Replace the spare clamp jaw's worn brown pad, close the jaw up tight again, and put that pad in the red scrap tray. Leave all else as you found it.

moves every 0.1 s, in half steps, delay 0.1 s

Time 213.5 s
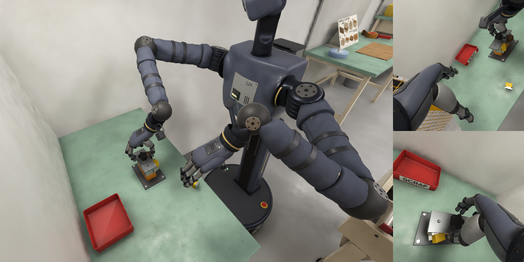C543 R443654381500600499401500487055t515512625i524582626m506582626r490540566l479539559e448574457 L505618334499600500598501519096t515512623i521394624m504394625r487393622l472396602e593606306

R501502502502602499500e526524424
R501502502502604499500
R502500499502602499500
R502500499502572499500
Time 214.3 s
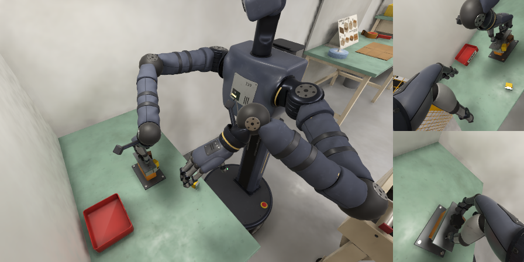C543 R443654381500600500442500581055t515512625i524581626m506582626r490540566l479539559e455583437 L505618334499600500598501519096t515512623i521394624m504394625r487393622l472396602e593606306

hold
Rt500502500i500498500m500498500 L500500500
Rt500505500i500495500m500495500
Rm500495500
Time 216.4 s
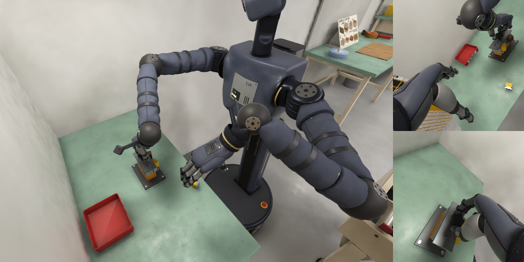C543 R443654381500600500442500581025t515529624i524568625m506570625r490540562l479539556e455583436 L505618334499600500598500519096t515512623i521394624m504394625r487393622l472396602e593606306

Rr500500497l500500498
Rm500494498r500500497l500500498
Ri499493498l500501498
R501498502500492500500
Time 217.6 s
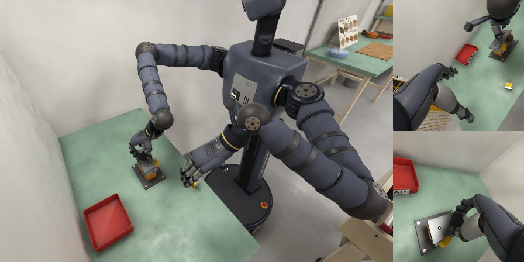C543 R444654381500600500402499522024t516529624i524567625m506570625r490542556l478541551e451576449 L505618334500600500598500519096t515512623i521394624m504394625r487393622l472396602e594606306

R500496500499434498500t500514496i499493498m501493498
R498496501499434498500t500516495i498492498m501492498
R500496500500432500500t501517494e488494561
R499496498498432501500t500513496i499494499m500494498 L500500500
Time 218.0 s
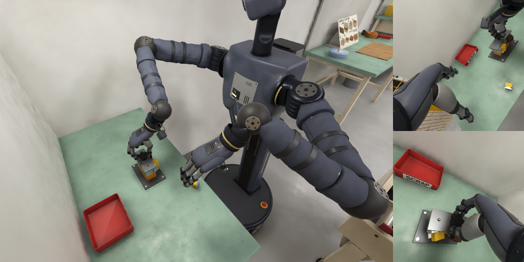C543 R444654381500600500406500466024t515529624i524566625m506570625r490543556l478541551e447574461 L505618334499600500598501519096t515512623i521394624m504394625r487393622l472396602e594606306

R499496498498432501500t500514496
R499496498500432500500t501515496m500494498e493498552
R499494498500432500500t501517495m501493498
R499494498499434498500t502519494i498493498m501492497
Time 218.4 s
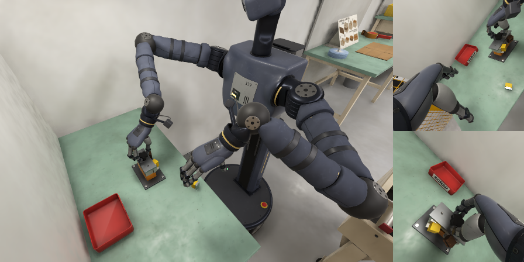C543 R444654381499600501434500425024t515529624i524566625m505570625r490543556l478541551e445574472 L504618334499600500598501519096t515512623i521394624m504394625r487393622l472396602e593606306

R499496498499434498500e501494529
R499496498499434498500
R500494497500436500500
R502494496498438501500e489546518
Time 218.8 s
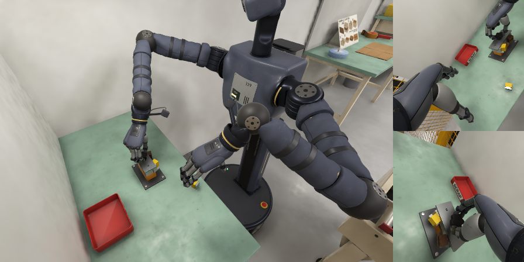C543 R444654381500600500477500403023t515529624i524566625m506569625r490543556l478541551e445574479 L505618334499600500598501519096t515512623i521394624m504394625r487393622l472396602e593607306

R500494497497438500500e484580522
R500494500499434498500
R502494499500432500500
R503494498500432500500
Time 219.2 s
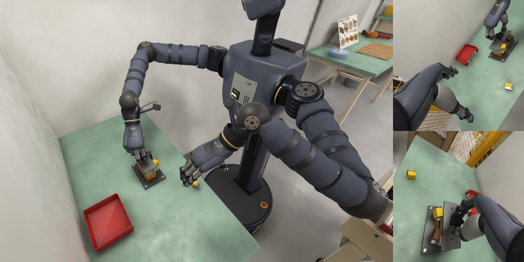C543 R444654382499600500517500402023t516529624i524566625m506569625r490543556l478541551e443586482 L504618334499600500598500519096t515512623i521394624m504394625r487393622l472396602e594606306

R504500499502430499500
R502502499502430499500
R500502500502432499500
R500502500502432499500e508514437
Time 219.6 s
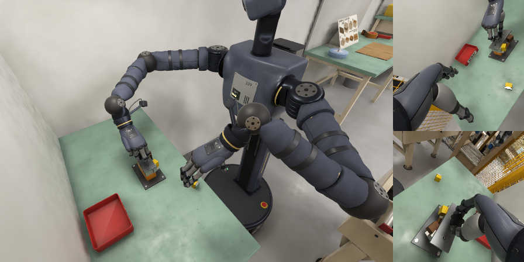C543 R444653381499600500563500422023t515530624i524566625m506570625r490543556l478541551e442595474 L505618334499600500598501519096t515512623i521394624m504394625r487393622l472396602e594606306

R500500500500432500500
R500498500500436500500
R501498502500458500500t501515496
R500498500500482500500t501517495
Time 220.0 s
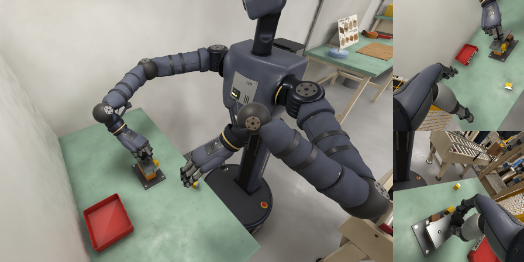C543 R444653381500600499594499465023t515530624i524566625m506570625r490543556l478541551e444598461 L505618334499600500598501519096t515512623i521394624m504394625r487393622l472396602e594606306

Rt501512497i499495499m500494499
Rm500494498
hold
R501498502
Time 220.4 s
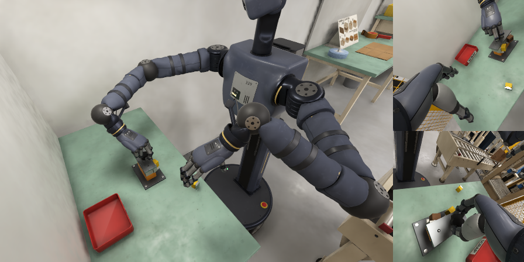C543 R444653382500600499595499469023t515530624i524567625m505570625r490543556l478541551e445598459 L505618334499600500598501519096t515512623i521394624m504394625r487393622l472396602e594606306

R501494502
R501490502
R500490500
R502490499
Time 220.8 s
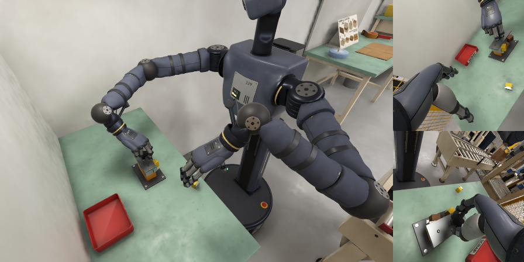C543 R444651382500600499595500469023t515530624i524567625m505570625r490543556l478541551e445598459 L505618334499600500598501519096t515512623i521394624m504394625r487393622l472396602e594606306

R502488499
R500486500
R500484503e498484501
R501482502
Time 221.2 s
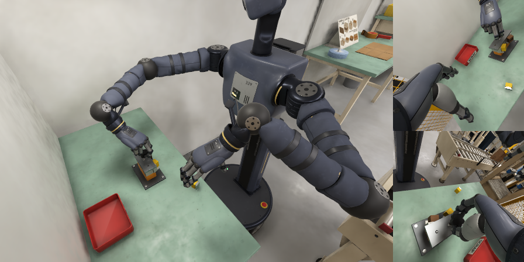C543 R444649382500600499595500469023t515530624i524567625m505570625r490543556l478541551e445597459 L505618334499600500598501519096t515512623i521394624m504394625r487393622l472396602e594606306

R500482500
R499480498
R499482498
R500488500
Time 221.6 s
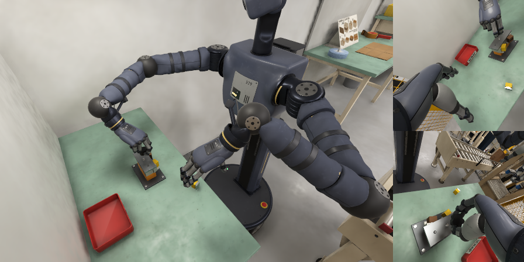C543 R444645382500600499595500469023t515530624i524567625m505570625r490543556l478541551e445594459 L505618334499600500598501519096t515512623i521394624m504394625r487393622l472396602e594606306

Rt502512497i498494498
hold
hold
R496500508500510500500
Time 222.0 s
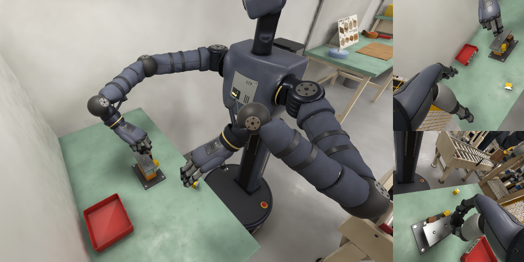C543 R444644382500600499595500469024t515530624i524566625m505570625r490543556l478541551e445593459 L505618334499600500598501519096t515512623i521394624m504394625r487393622l472396602e594606306

R493500515500520500500
R489500523500528500500
R487500527500532500500
R487500529500534500500
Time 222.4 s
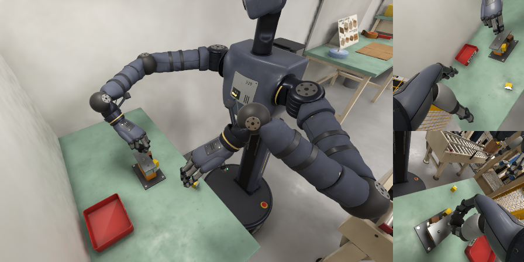C543 R442644385500600500589500454024t515530624i524566625m505570625r490543556l478541551e443593465 L505618334499600500598501519096t515512623i521394624m504394625r487393622l472396602e594606306

R488502531500536500500e495490561
R488502528500536500500
R489500525499536498500
R489500523499536498500
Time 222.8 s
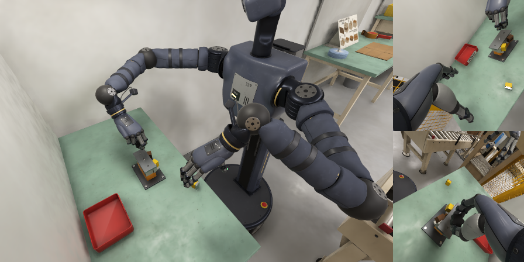C543 R440645390500600500576500435024t515530624i524566625m505570625r490543556l478541551e442592478 L505618334500600500598500519096t515512623i521394624m504394625r487393622l472396602e593607306

R491504524500536500500
R491504521500536500500
R491504521500536500500
R488504521500534500500e506488542
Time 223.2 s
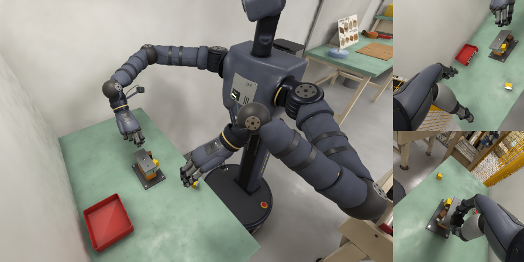C543 R437645396500600500553500415024t515530624i524566625m505570625r490543556l478541551e443592489 L505618334499600500598501519096t515512623i521394624m504394625r487393622l472396602e593607306

R488504521500534500500
R491504521500536500500
R493506520500536500500
R493504518498536501500
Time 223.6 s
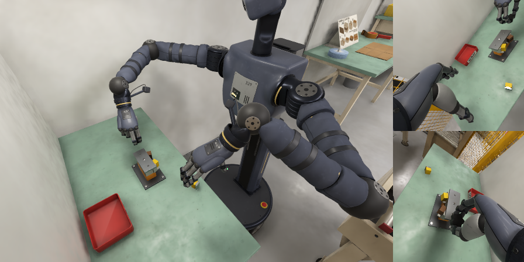C543 R435646400500600500529500404023t515530624i524566625m505570625r490543556l478541551e444590498 L505618334499600500598500519096t515512623i521394624m504394625r487393622l472396602e594606306

R493506518500536500500
R496506518500536500500
R497506517500536500500e509484523
R499504516500534500500
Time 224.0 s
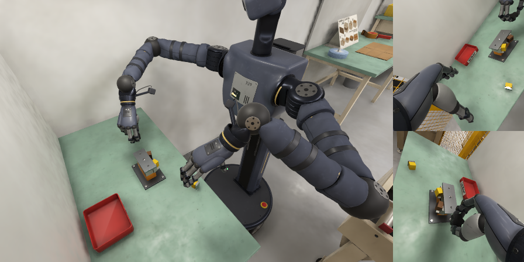C543 R434648404500600499502499400023t515530624i524566625m505570625r490543556l478541551e446588505 L505618334499600500598500519096t515512623i521394624m504394625r487393622l472396602e594606306

R497506517500534500500
R497508517501536502500m501494498
R497512517503536500500
R499512516500536500500t501513496i498493498m501493498
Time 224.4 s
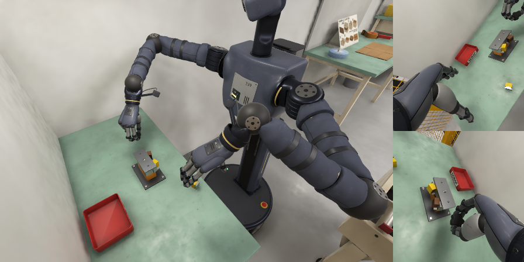C543 R433649407499600500476500403023t515530624i524566625m505570625r490543556l478541551e448586509 L505618334499600500598501519096t515512623i521394624m504394625r487393622l472396602e593606306

R499516516500536500500t501512496i498494498m501494498
R497520517500536500500
R496522515500536500500e500502500
R497524512500536500500
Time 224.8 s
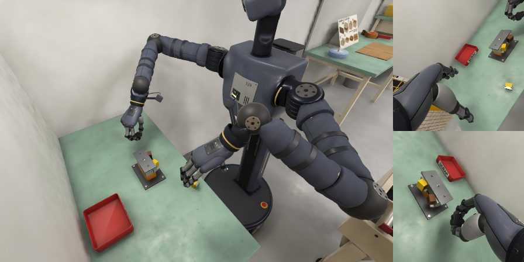C543 R432653411499600500452500412024t515530624i524566625m506570625r490543556l478541551e449587511 L505618334499600500598501519096t515512623i521394624m504394625r487393622l472396602e593606306

R499524508500536500500 L500500500
R499528508500536500500
R499528508500536500500
R499532506500536500500
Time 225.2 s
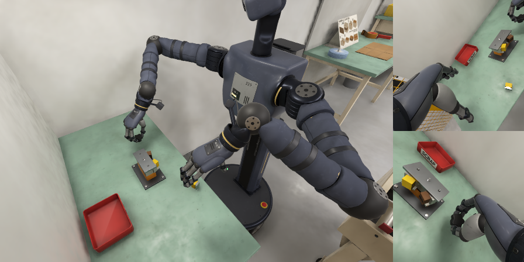C543 R432659413499600500430500428024t515530624i524566625m506570625r490543556l478541551e448588510 L505618334499600500598500519096t515512623i521394624m504394625r487393622l472396602e593606306

R500536503500532500500
R502552499500520500500
R502566499e492524479
R500564500
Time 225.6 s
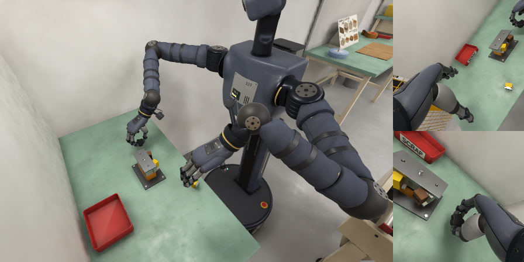C543 R432668413500600500418500443023t515530624i524566625m506570625r490543556l478541551e446593506 L505618334499600500598501519096t515512623i521394624m504394625r487393622l472396602e593606306

R496548501
R498526501
hold
hold
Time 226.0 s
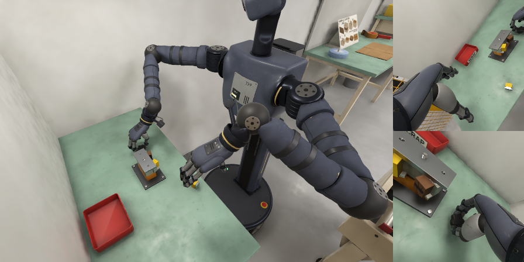C543 R431677413500600500418500443023t515530624i524566625m506570625r490543556l478541551e445597503 L504618334499600500598501519096t515512623i521394624m504394625r487393622l472396602e593606306

R500498500
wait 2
R500502500
R500506500
R500508500
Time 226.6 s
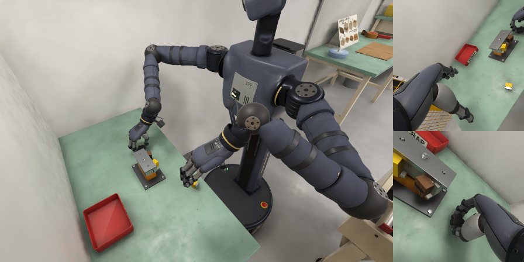C543 R431677413500600500418500443023t515530624i524566625m506570625r490543556l478541551e445597503 L505618334499600500598501519096t515512623i521394624m504394625r487393622l472396602e593606306

R500508500
R500508500
R499508498
R500506500
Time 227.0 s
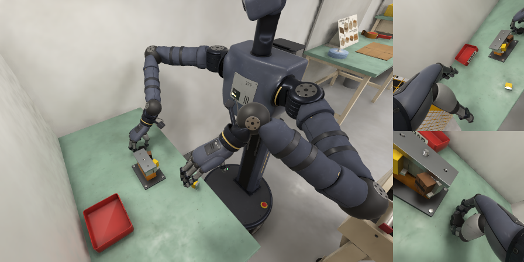C543 R431679413500600500418500443023t515530624i524566624m506570625r490543556l478541551e445598502 L505618334499600500598501519096t515512623i521394624m504394625r487393622l472396602e593606306

Rt501514496i499494499m501493498
Rt502516496i499493499m501492498
Rt502518495i498492498m501491497
Rt501514496i498494498m500493498
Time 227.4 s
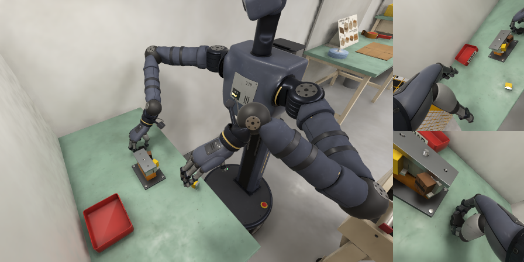C543 R431679413499600500418499443023t515530624i524566625m506570624r490543556l478541551e445598502 L505618334499600500598501519096t515512623i521394624m504394625r487393622l472396602e593606306

R500506500t500504499i499498500m500498500
Rt500499500i500501500m500501500
Rt500498500i500502500m500502500
Rt500497500i500504500m500504500
Rt500496500i500505500m500505500
Rt500486500i500514500m501513500r500500503l500500503
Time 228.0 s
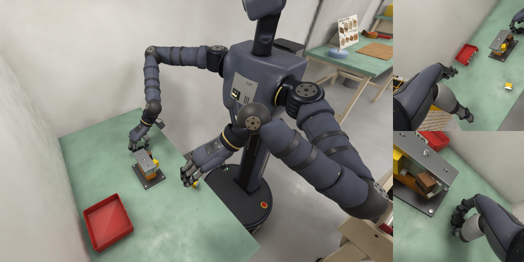C543 R431679413499600500418499443028t515527624i524568625m505572624r490543556l478541551e445599502 L505618334499600500598501519096t515512623i521394624m504394625r487393622l472396602e593606306

Rt500484500i500515500m501514500r500499504l500499503
Rm501508500r500498507l501498506
Ri500504500m500501500r500499504l500499503
Rr500501504
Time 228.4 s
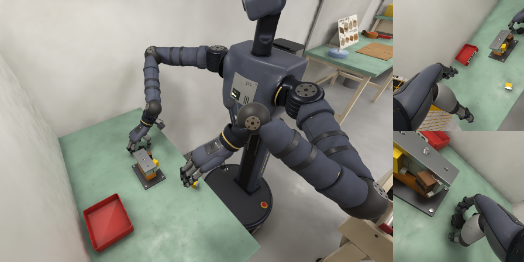C543 R431680413500600500418500443058t514512624i524583625m506586625r490541560l478540554e445599502 L505618334499600500598501519096t515512623i521394624m504394625r487393622l472396602e593606306

Rr500500502l500500502
Rr500500502
hold
Rr500499501l501500502
Rr500499501
hold
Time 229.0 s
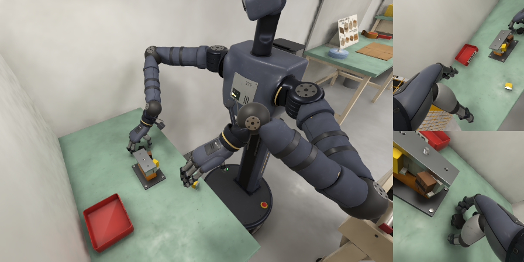C543 R431680413500600500418500443059t514510624i524584625m506584625r490541565l479540559e445599502 L505618334499600500598501519096t515512623i521394624m504394625r487393622l472396602e593606306

R500496500t501496500i500504500m500503500r500500501e500490497 Le506490501
R500480503t501492500i500508500m500508500l500499500
R500460503
R501442502
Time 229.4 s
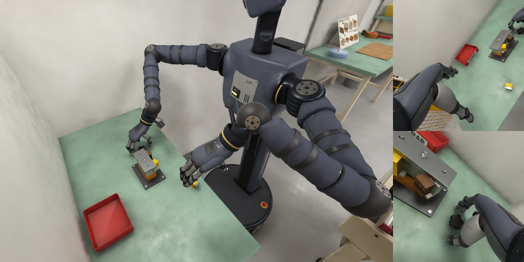C543 R431677413500600500418500443070t515505624i524589625m506589625r490540566l479539559e445597502 L505618334500600500598500519096t515512623i521394624m504394625r487393622l472396602e594605307

R503430498
R505424489e501462502
R505422479
R508428464
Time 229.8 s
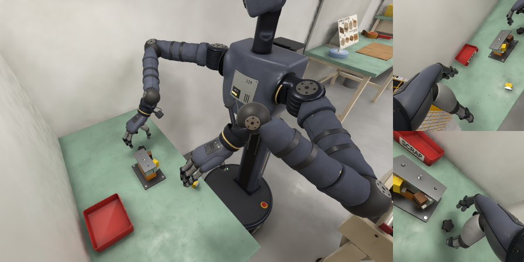C543 R431662412499600500418499443075t515502624i524592625m506592625r490540566l479539559e446591505 L505618334499600500598501519096t515512623i521394624m504394625r487393622l472396602e594605307

R512444452
R515464442
R520484436e489484434
R524494431
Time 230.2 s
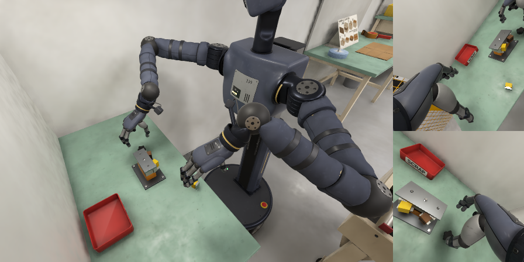C543 R434651401500600500418500443075t515502624i524592625m506592625r490540566l479539559e444585497 L505618334499600500598500519096t515512623i521394624m504394625r487393622l472396602e595605307

R525498425
R530504429
R534512438
R529516454e501506444
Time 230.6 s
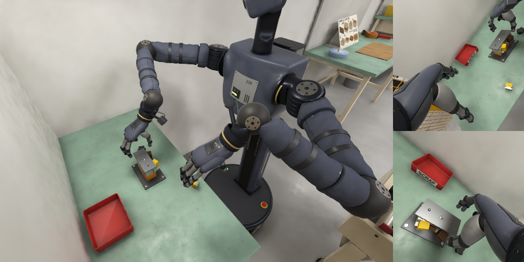C543 R440652386500600500418500443075t515502624i524592625m506592625r490540566l479539559e443585480 L505618334499600500598501519096t515512623i521394624m504394625r487393622l472396602e594605307

R520520470
R511516487
hold
hold
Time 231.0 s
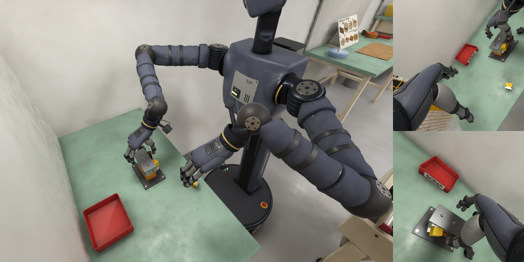C543 R444655381500600500418500443075t515502624i524592625m506592625r490540566l479539559e443586471 L505618334499600500598501519096t515512623i521394624m504394625r487393622l472396602e594605307

hold
R500508500t500501500i500499500m500498500
R499516498
R499518498
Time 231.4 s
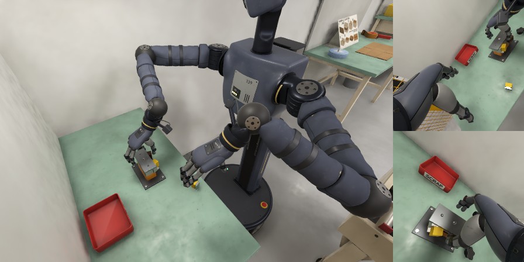C543 R444656381500600500418500443074t515502624i524591625m506591625r490540566l479539559e443587471 L505618334499600500598501519096t515512623i521394624m504394625r487393622l472396602e594605307

R500518500
R500518500
R500516500
R500510500
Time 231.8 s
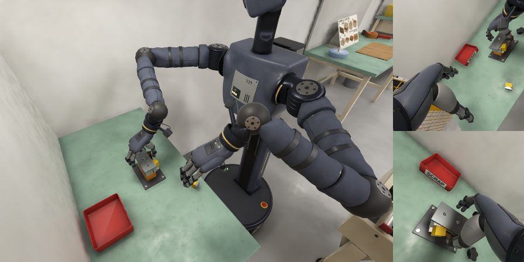C543 R444660380500600500418500443073t515503624i524591625m506590625r490540566l479539559e443589471 L505618334499600500598501519096t515512623i521394624m504394625r487393622l472396602e594605307

hold
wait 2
Rt500507500i500493500m500495500
hold
Ri500493500m500495500
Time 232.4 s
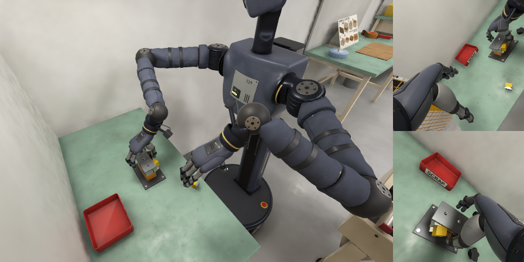C543 R444661380500600500418500443070t515504624i524589625m506589625r490540566l479539559e443590470 L505618334499600500598501519096t515512623i521394624m504394625r487393622l472396602e594605307

Rt500505500i500494500m500495500
Rt500505500i500494500
Ri500495500m500495500
Rt500504500i500495500m500496500
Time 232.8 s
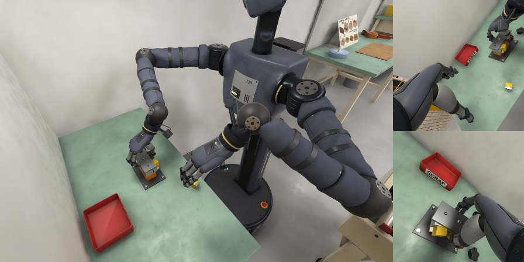C543 R444661380500600500418500443055t515512624i524580625m506583625r490540566l479539559e443590470 L505618334499600500598501519096t515512623i521394624m504394625r487393622l472396602e594605307

Rt500504500i500500501m500496500
Rt500499500m500496500
Rm500496500
Rt500505500i499497499m500499500
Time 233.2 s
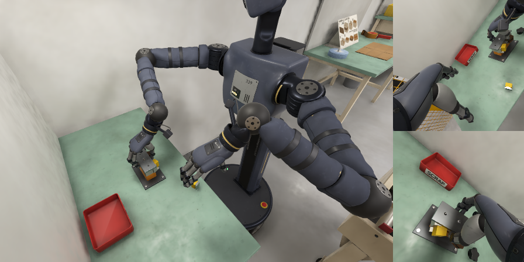C543 R444661380500600500418500443050t515514624i524579626m506579625r490540566l479539559e443590470 L505618334499600500598501519096t515512623i521394624m504394625r487393622l472396602e594605307

Rt501515499i499492499m500495499r500500497l500501498
Rt501523496i499489498m500491498l501500497
R500498500t501523495i499489498m500490497r500500497l501501497
R500496500t501524495i499487498m500488497r500500497l501501497
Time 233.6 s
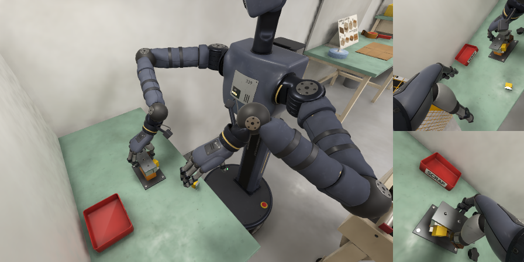C543 R444661380500600500418500443047t515515624i524578625m506578625r490540564l479539558e443590470 L505618334499600500598501519096t515512623i521394624m504394625r487393622l472396602e594605307

R500492500r500500497
R500490500l500500498
R500490500r500501497l500500498
R501492502
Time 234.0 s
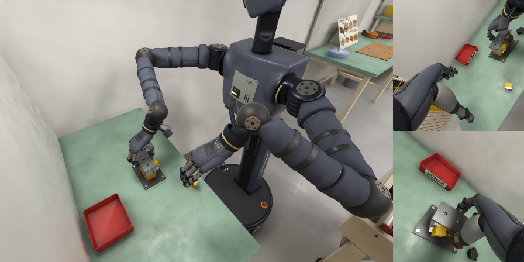C543 R444660380500600500418500443046t515516624i524577625m506577625r490540561l479540555e443589471 L505618334499600500598500519096t515512623i521394624m504394625r487393622l472396602e594605307

R501490502r500501497l500501498
R500490500
R500490500e502486499
R500490500t502523495r500501498l500501499
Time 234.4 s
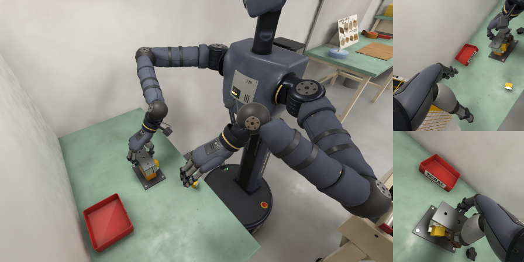C543 R444658381500600500418500443046t515516624i524577625m506577625r490541558l479541553e443589471 L505618334499600500598501519096t515512623i521394624m504394625r487393622l472396602e594605307

R500490500
R501492502
R501494502
hold
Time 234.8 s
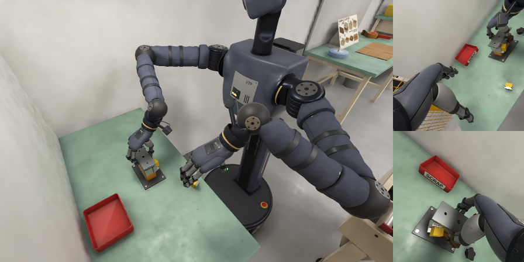C543 R444656381500600500418500443046t515516624i524577625m506577625r490542556l478542551e443587471 L505618334499600500598501519096t515512623i521394624m504394625r487393622l472396602e594605306

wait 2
Lm500501500
Li498500500m500515500r500508501l500501501
Li496500500m500547485r500538496l502520507
Li495500500m501555465r502563471l505552498
